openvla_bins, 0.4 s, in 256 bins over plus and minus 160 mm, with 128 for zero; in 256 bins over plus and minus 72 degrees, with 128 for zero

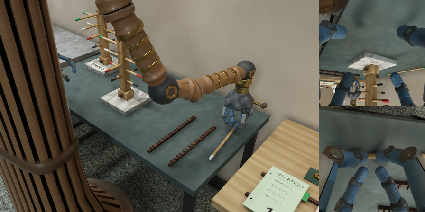R 358 82 1396, -1 83 56, -99 9 -15, 26, tips 0 -23 178, 23 0 178, 0 23 178, -24 0 178. L -516 -150 1588, 54 73 43, -51 -12 85, 120, tips 0 70 179, 70 0 179, 0 -70 179, -69 0 179. Camera 1657, 1 -83 -56

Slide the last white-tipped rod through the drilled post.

127 137 135 128 128 128 33 128 126 130 131 128 130 128 131 130 125 128 130 128 128 128 128 128 128 156 128 128 128 128 128 128 128 128 128 128 128 128
